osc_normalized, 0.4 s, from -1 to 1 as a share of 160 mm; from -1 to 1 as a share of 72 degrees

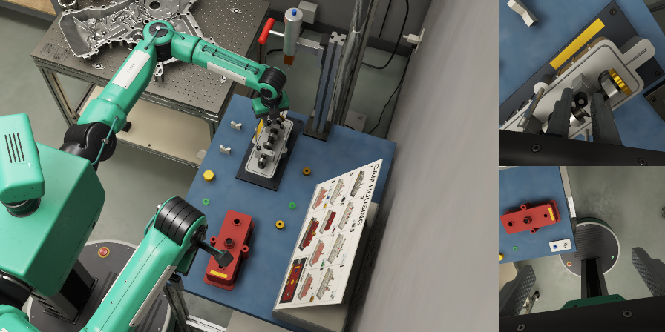R 501 -18 524, 0 0 -100, 0 -100 0, 110. L 469 635 105, 0 0 -100, 79 62 0, 21. Base. Camera 747 -351 1672, -16 45 -88, 94 34 1

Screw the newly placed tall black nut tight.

[0.000, 0.000, 0.000, 0.000, 0.000, 0.000, -1.00, 0.000, -0.001, 0.001, -0.001, 0.003, 0.153, 1.00, 0.000, 0.000, 0.000]
